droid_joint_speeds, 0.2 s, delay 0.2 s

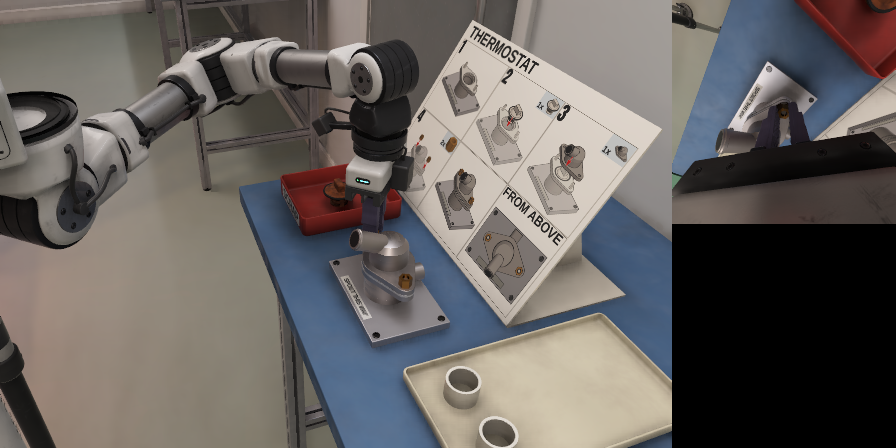R joints -38 93 72 118 78 105 151, 624 -143 82, -1 1 -100, 80 60 0, 14. Torso joints 558. Camera 231 -688 568, 42 69 -58, 86 -52 0

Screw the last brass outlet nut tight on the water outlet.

[0.00, 0.00, 0.00, 0.00, 0.00, 0.00, 0.00, 0.73, 0.000]
